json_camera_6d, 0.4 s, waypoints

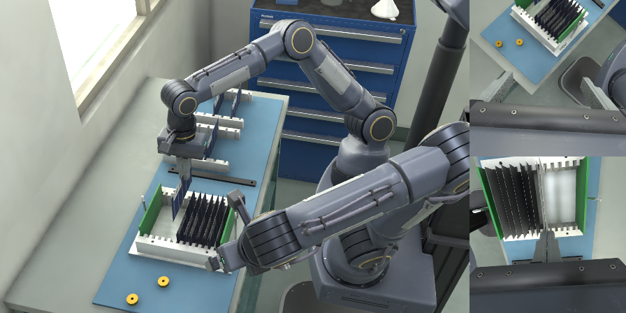R -126 44 1233, -2 78 63, -97 -16 17, 0. L 7 189 951, -23 29 93, 90 -29 32, 110. Base. Camera 1058, 0 -73 -68
{"right": {"position": [-0.126, 0.044, 1.233], "rotation": [-0.227, 0.608, -0.761, -0.974, -0.157, 0.165], "gripper": 0.000}, "left": {"position": [0.007, 0.189, 0.951], "rotation": [-0.361, -0.912, 0.196, 0.904, -0.290, 0.315], "gripper": 0.110}, "base": [0.000, 0.000, 0.000]}

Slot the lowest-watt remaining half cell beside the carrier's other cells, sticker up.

{"right": {"position": [-0.133, 0.081, 1.245], "rotation": [-0.226, 0.601, -0.766, -0.974, -0.160, 0.162], "gripper": 0.000}, "left": {"position": [0.007, 0.189, 0.951], "rotation": [-0.361, -0.912, 0.196, 0.904, -0.290, 0.315], "gripper": 0.110}, "base": [0.000, 0.000, 0.000]}
